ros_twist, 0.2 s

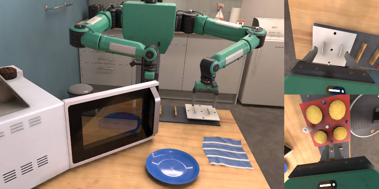R 514 43 119, 0 0 -100, -100 -1 0, 17. L 520 327 76, 1 -1 -100, 1 -100 1, 94. Base. Camera 1708 94 634, -91 -7 -41, -9 100 4

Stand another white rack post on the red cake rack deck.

right_twist: {linear: {x: -0.001, y: 0.003, z: -0.025}, angular: {x: 0.00, y: 0.00, z: 0.00}}
right_gripper: {position: 0.000}
left_twist: {linear: {x: 0.000, y: 0.000, z: 0.000}, angular: {x: 0.00, y: 0.00, z: 0.00}}
left_gripper: {position: 0.094}
cmd_vel: {linear: {x: 0.000, y: 0.000}, angular: {z: 0.00}}
